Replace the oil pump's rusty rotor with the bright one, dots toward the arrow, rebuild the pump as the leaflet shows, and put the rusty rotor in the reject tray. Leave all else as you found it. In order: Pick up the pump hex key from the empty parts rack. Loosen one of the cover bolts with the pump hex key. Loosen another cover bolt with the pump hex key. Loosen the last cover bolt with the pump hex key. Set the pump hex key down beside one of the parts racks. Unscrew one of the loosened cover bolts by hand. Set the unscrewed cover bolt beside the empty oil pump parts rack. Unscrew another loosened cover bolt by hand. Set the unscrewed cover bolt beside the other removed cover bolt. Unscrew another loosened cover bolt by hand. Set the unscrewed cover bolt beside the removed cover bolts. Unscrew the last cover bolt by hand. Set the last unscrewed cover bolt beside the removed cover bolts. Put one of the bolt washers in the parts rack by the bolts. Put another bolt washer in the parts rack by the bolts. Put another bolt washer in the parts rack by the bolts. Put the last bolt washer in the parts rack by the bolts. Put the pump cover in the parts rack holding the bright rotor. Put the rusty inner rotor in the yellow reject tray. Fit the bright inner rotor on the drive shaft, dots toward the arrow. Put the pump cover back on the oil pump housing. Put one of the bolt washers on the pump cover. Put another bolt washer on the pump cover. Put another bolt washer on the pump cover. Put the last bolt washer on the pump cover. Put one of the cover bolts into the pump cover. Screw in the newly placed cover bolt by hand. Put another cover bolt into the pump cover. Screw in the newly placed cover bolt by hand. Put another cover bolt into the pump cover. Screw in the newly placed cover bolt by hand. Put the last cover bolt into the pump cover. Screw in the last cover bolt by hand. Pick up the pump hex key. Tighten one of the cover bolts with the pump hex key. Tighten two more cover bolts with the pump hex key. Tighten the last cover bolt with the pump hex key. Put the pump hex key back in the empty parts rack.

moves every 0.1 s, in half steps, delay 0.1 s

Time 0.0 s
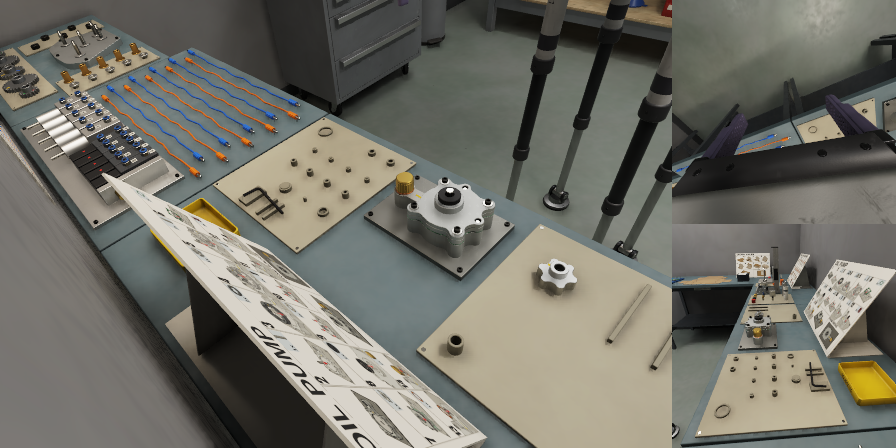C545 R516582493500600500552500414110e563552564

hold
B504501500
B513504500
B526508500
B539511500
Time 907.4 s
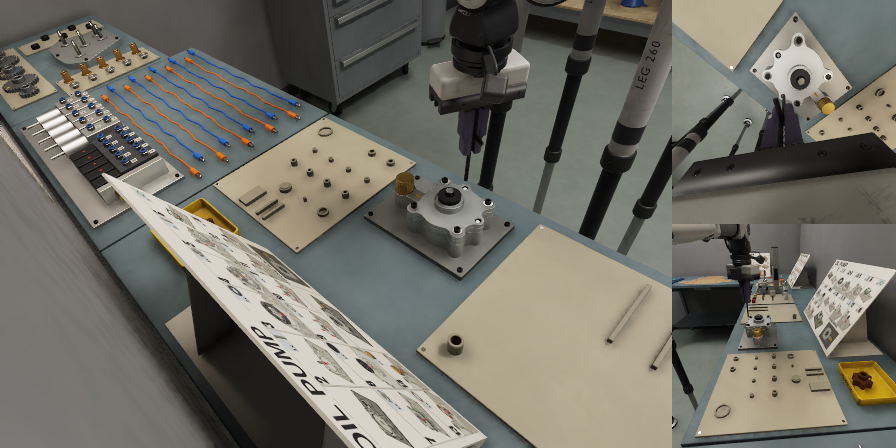C545 R537599381500600500402500479005e492545459

R504500496500466500500
R504500496500468500500
R504500494500468500500
R506500494500466500500
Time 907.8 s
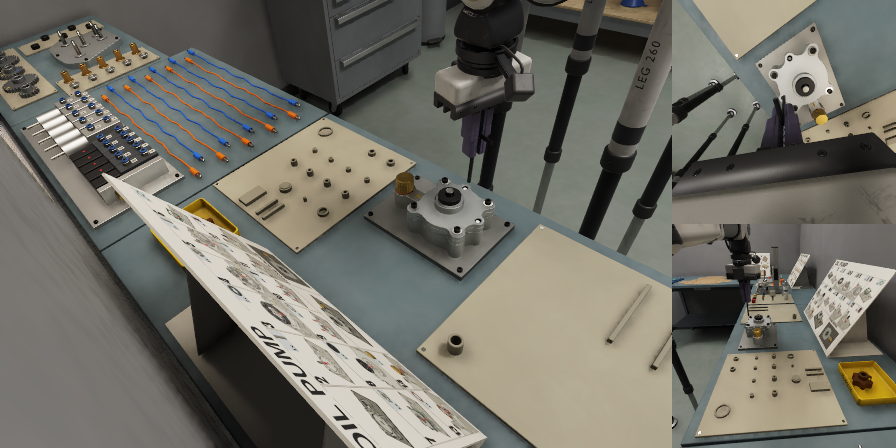C545 R538599380500600501411500455005e491547457

R506500494500466500500
R504500494500466500500
R504500494500466500500
R504500494500466500500
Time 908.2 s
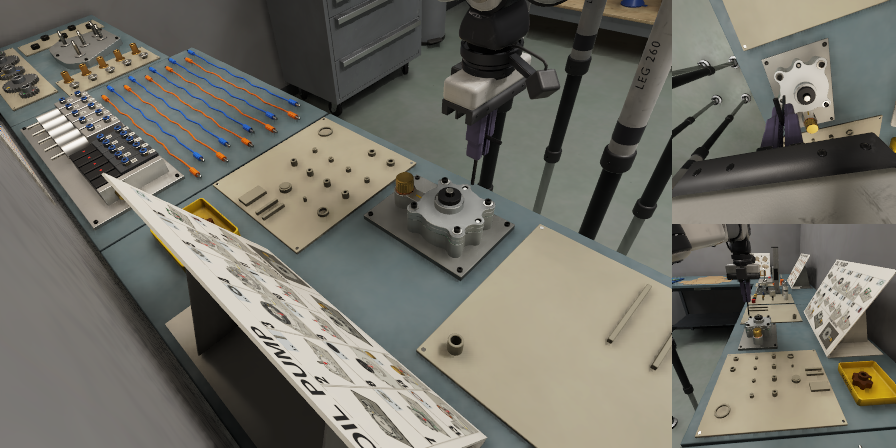C545 R539599378500600501425500434005e491549455

R506500496500466500500
R506500496500468500500
R506502496500468500500
R504502494500466500500
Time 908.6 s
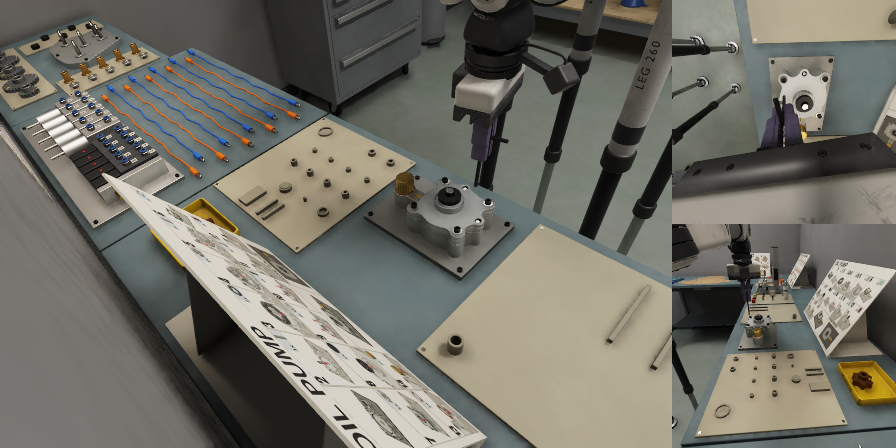C545 R540599377500600501444500417005e491550452

R504500494500466500500
R506500496500466500500
R506500496500466500500
R506500494500466500500
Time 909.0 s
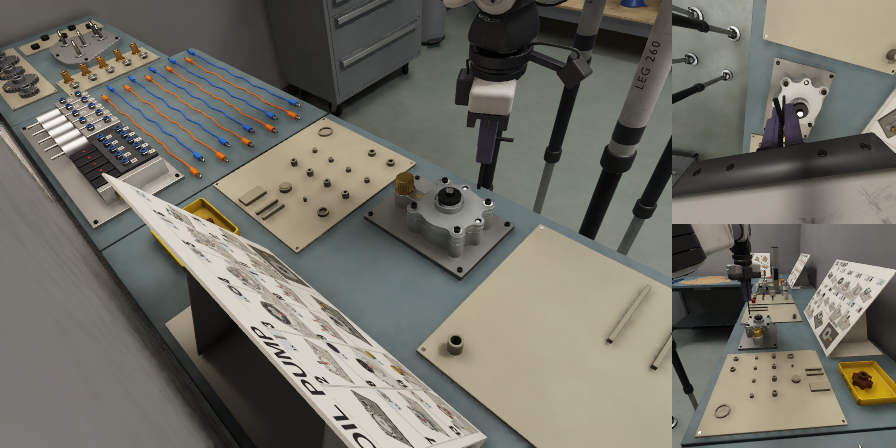C545 R541600376500600501468500405005e490552450

R504500494500468500500
R504500496500468500500
R506500496500466500500
R506500494500466500500
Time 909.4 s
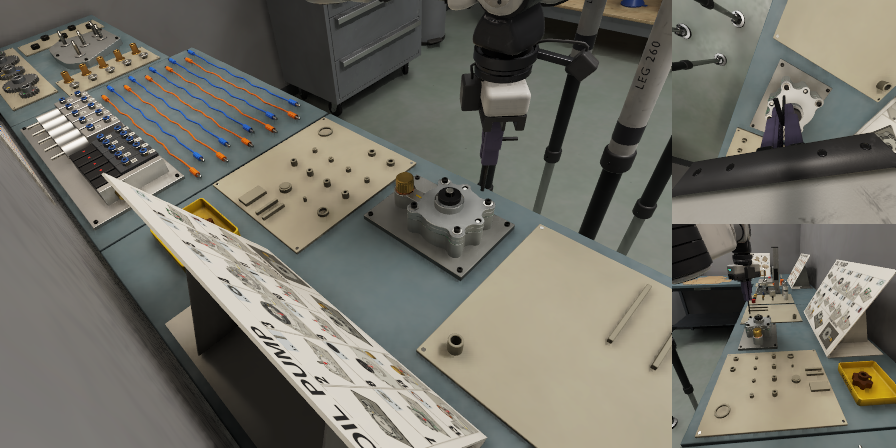C545 R542600375500600500492500400005e490554448

R506502494500466500500e500498490
R506502494500468500500
R504504494500470500500
R502510496500474500500
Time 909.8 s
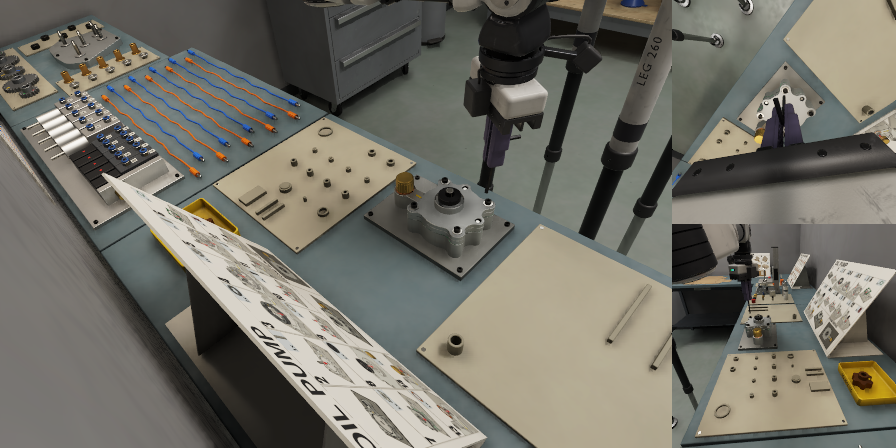C545 R543600374499600500518500402005e490554446

R500514498500480500500
R500516500500486500500
R500510500500492500500
hold
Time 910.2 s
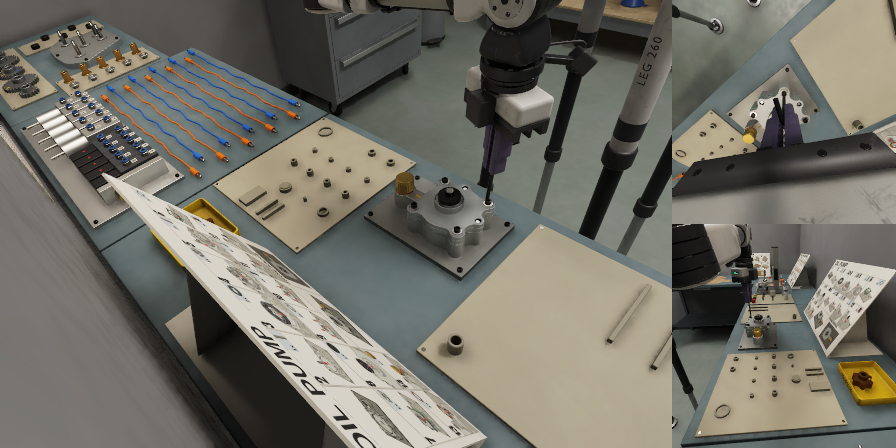C545 R544603373499600500534500406005e490556445

hold
R502498502
R502496502
R502494500
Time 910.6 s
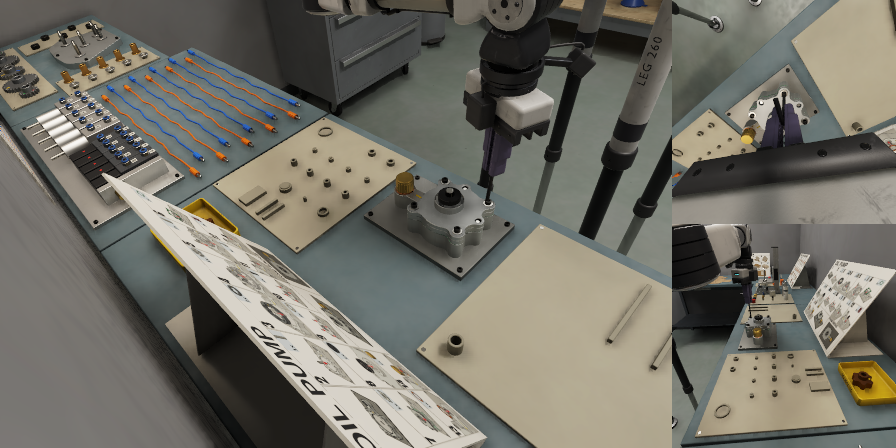C545 R544603373499600500535500406005e490557445

R502496500
hold
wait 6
R500498500
hold
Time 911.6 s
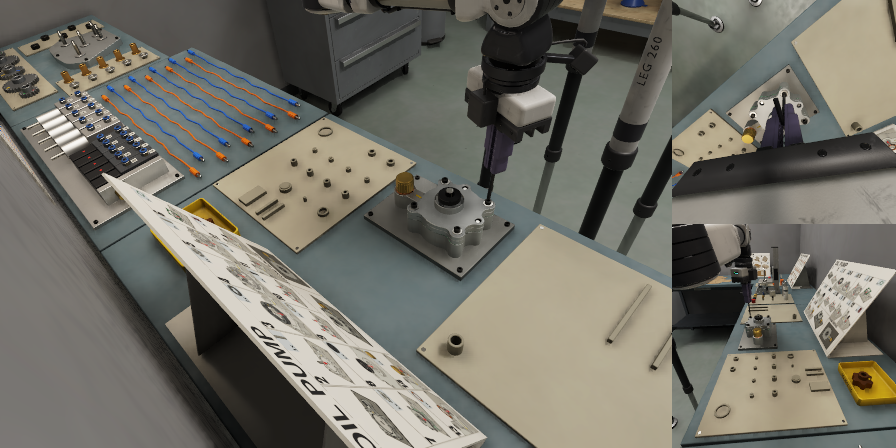C545 R544602374499600500535500406005e490556445

R500498500
R500498500
hold
hold
hold
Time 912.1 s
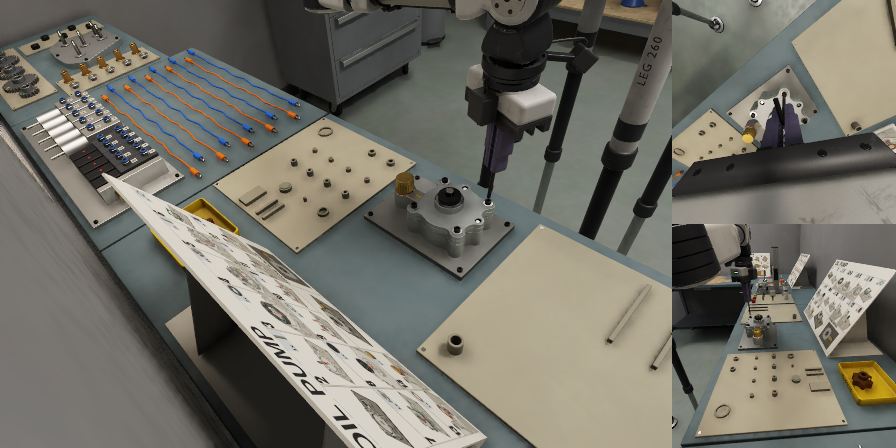C545 R544602374499600500535500406005e490556445

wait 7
R500502500
hold
R500504500
hold
R500502500
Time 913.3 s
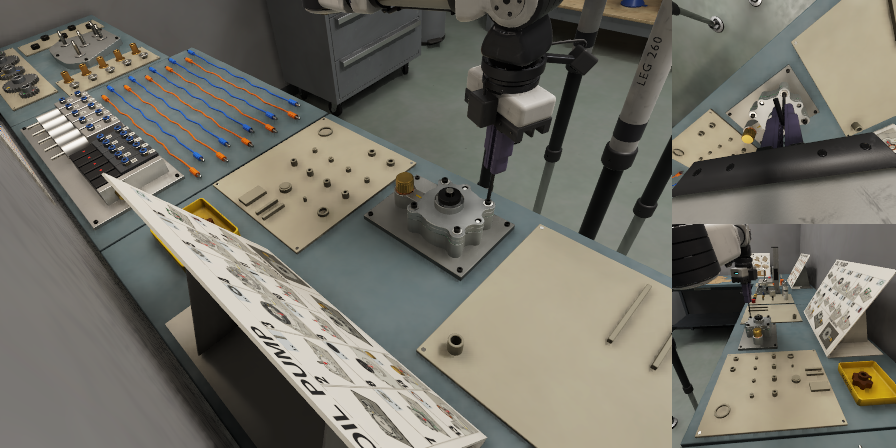C545 R544602373499600500535500406005e490556445

R500502500
R500504500
hold
R500502500
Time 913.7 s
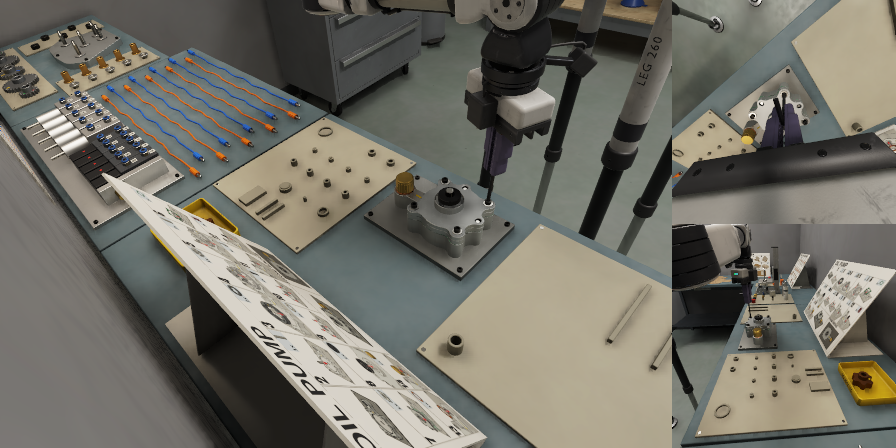C545 R544603373499600500535500406005e490556445

R500502500
R500504500
hold
R500502500
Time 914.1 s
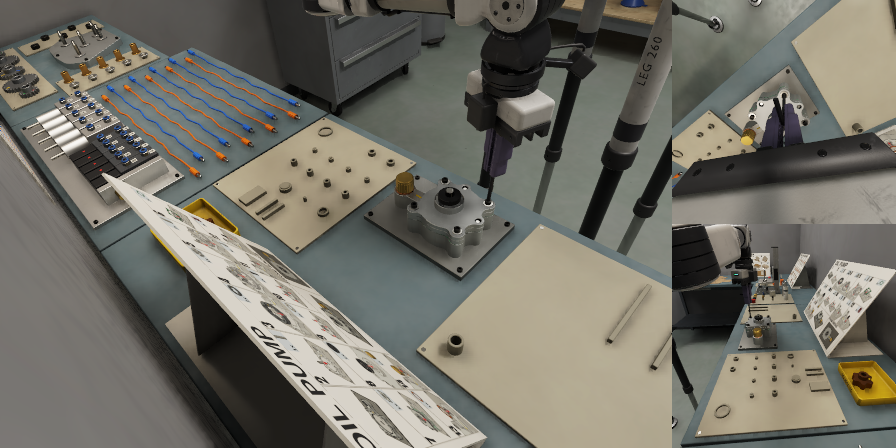C545 R544604373499600500535500406005e490557445

R500502500
R500504500
hold
R500502500
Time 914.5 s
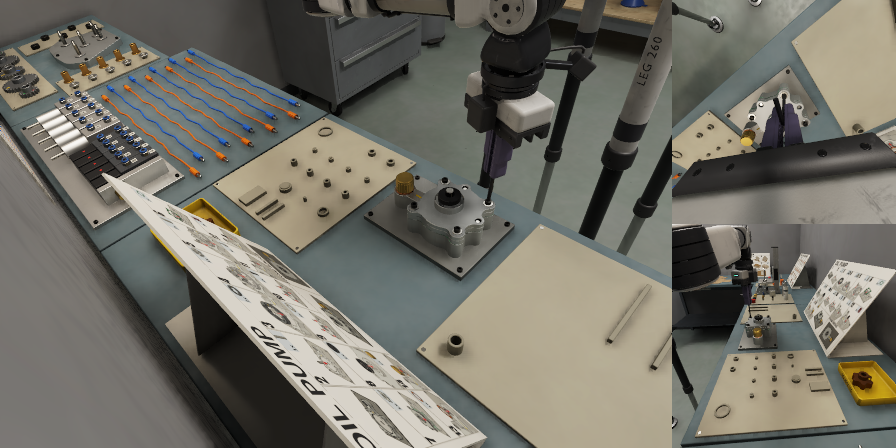C545 R544604373499600500535500406005e490557445

R500504500
hold
R500500500
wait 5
R500502500
R500504500
hold
hold
hold
hold
R502504500
hold
hold
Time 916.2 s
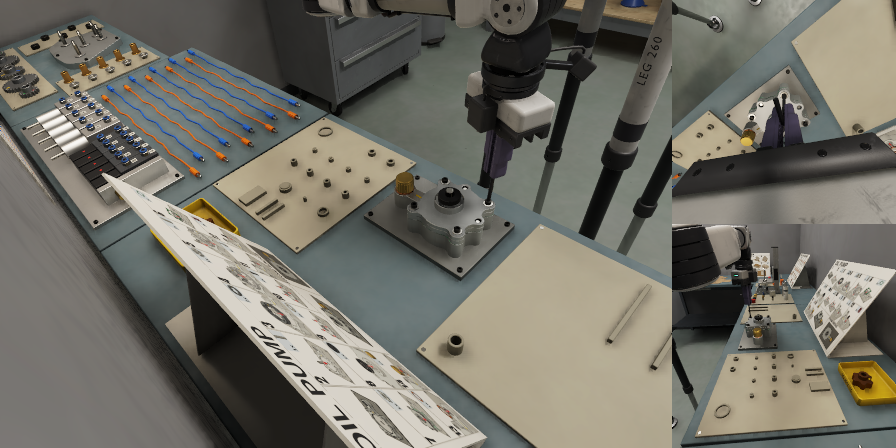C545 R544604373499600500535501406005e490557445

R500504500
hold
hold
R498504500
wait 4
R500502500
